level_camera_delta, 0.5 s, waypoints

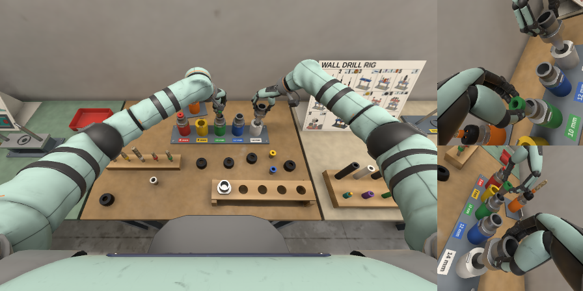R 169 513 491, -1 100 -1, -91 0 41, 27, tips 13 19 104, 21 58 105, 5 59 105. L 1 507 485, 0 100 -1, -50 -1 -87, 18, tips 13 -23 104, 20 -54 105, 6 -54 105. Base. Head 0 56. Camera 1473, 0 85 53, 100 0 0

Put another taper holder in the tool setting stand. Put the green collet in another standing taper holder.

R500530500501501499485t503530488i497483494m499484494 L506501505501500499485t501486496i499507497m500507497 B500500500
